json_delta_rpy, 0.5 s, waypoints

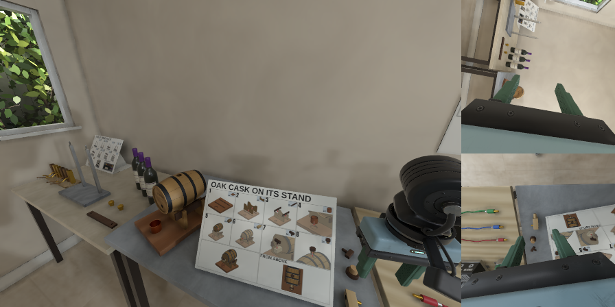R 400 -291 240, 13 -6 -99, 23 97 -3, 56. L 185 796 291, 100 -5 0, -1 -2 100, 72. Base. Camera 182 0 564, 94 0 -34, 0 -100 0

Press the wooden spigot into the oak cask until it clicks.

{"right": {"position": {"x": 27.2, "y": -25.7, "z": -118.0}, "rotation": {"roll": -0.2, "pitch": -5.4, "yaw": -7.2}}, "left": {"position": {"x": 0.2, "y": -0.2, "z": -0.4}, "rotation": {"roll": -0.3, "pitch": -0.2, "yaw": -0.1}}, "base": {"forward": -0.2, "left": 0.6, "turn_left": 0.0}}
